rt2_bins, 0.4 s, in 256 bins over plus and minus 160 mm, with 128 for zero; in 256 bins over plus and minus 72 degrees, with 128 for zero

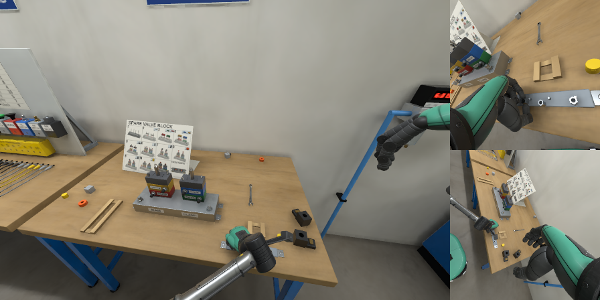R 269 -331 445, -1 0 -100, 87 50 -1, 62, tips 15 8 124, 21 85 125, 4 85 125, -13 85 122, -28 88 109. L 402 -108 7, -1 0 -100, -97 -23 1, 5, tips 18 -32 106, 18 -62 108, 6 -44 74, -10 -40 66, -22 -39 60. Base. Camera 114 -11 601, 85 -10 -52, -11 -99 1

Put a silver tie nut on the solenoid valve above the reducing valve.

0 128 128 128 128 128 128 90 128 128 128 128 128 128 128 128 128 128 128 128 128 128 128 128 128 128 128 128 128 255 128 126 128 129 131 128 128 128 128 128 128 128 128 128 128 128 128 128
